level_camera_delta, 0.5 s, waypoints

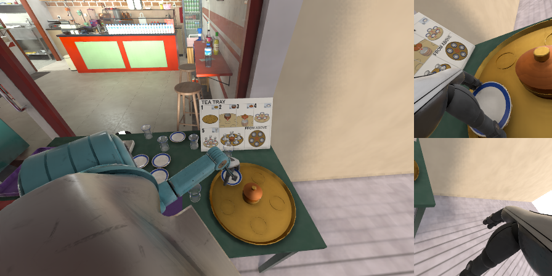R 446 462 -86, 0 100 0, 79 0 62, 96, tips 15 -12 123, 21 106 124, 4 106 125. L 120 636 430, 3 100 -8, -63 -4 -77, 95, tips 16 9 124, 21 -104 125, 4 -99 125. Base. Head 52 42. Camera 673, 0 67 74, 100 0 0

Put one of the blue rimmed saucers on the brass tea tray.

L501512499500500500486t500494502i500503501m500503500 B500500500
